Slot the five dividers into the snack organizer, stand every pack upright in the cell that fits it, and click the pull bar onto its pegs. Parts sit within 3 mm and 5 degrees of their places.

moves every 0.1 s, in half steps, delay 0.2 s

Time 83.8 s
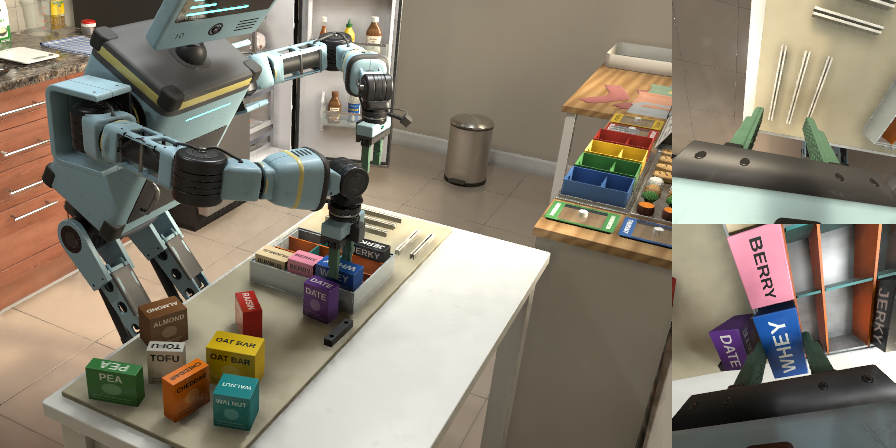C526 R511701602499600499547501588048e442636570 L531684714500600500452500412056e504623786

hold
R499500502500500500514
R499500502500500500508
R500500500
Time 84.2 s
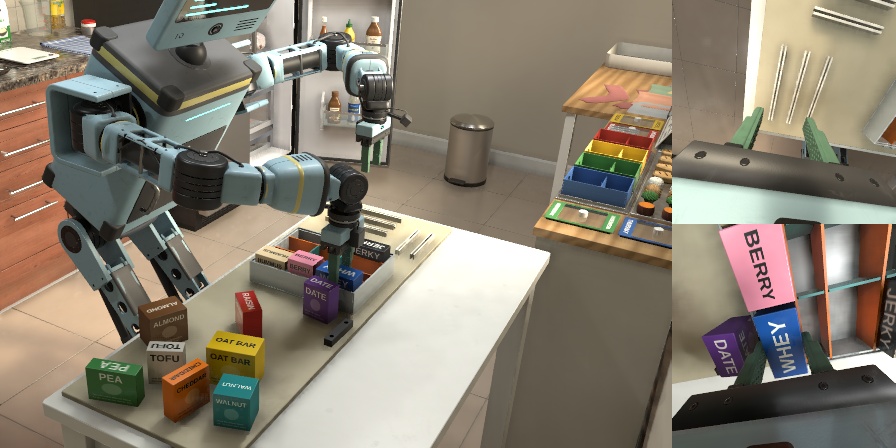C526 R511703602499600499547501588049e442637570 L531684714500600500452500412056e504623786

hold
R500496500
R500474500
R498450499
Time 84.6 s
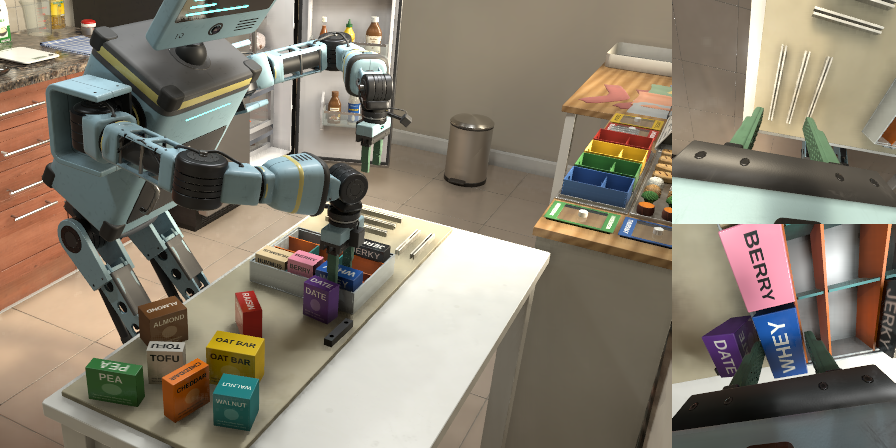C526 R511703602499600499547501588056e442637570 L531684714500600500452500412056e504623786

R488430493500504500500
R476422482500512500503
R446438462500526500500
R421464446500538500500e424470436
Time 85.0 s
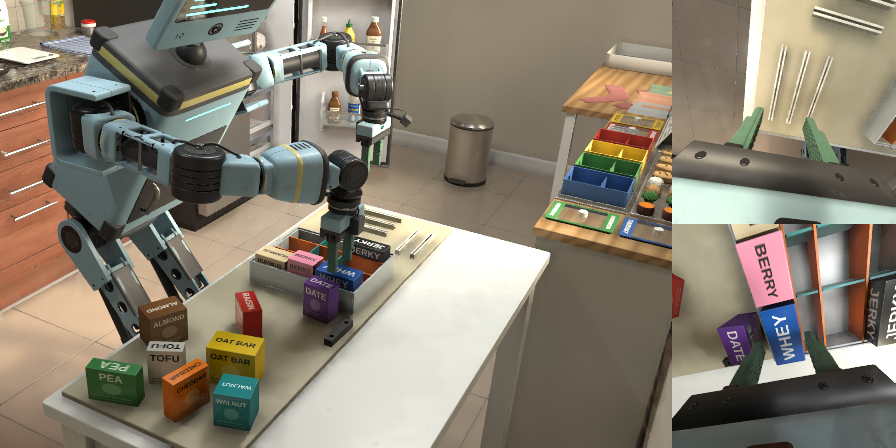C526 R510694602500600499548501588056e441633568 L531684714500600500452500412056e504623786

R410490437500544500496
R406508435500546500500
R405526436502546501500
R408532440502544501500
